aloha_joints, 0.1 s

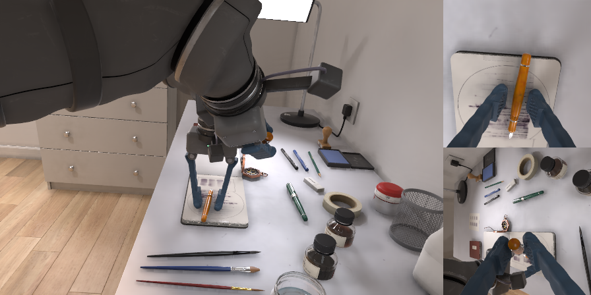R joints 69 31 -65 73 108 -59 49, 731 -57 231, 39 68 -62, 11 -71 -70, 17. L joints 70 8 -83 44 102 -95 147, 666 92 26, 0 0 -100, -99 14 0, 27. Camera 636 -484 400, 8 92 -39, 100 -5 8
[1.230, 0.141, -1.449, 0.774, 1.777, -1.650, 2.565, 0.22, 1.199, 0.534, -1.140, 1.276, 1.876, -1.023, 0.856, 0.14]

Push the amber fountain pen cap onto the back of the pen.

[1.230, 0.142, -1.449, 0.775, 1.776, -1.650, 2.565, 0.22, 1.199, 0.534, -1.140, 1.276, 1.876, -1.023, 0.856, 0.05]
